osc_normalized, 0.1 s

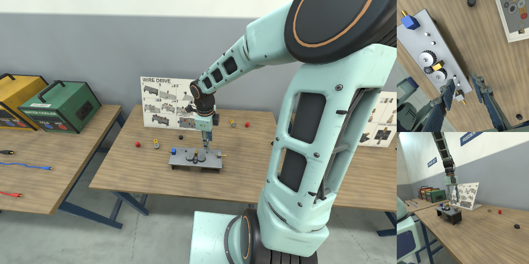R 402 137 148, -3 -11 -99, 98 -21 0, 42. Base. Camera -3 143 692, 64 6 -76, 10 -100 0

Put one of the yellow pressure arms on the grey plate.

[0.147, -0.074, -0.009, 0.022, 0.002, -0.138, 0.39, 0.000, 0.000, 0.000]
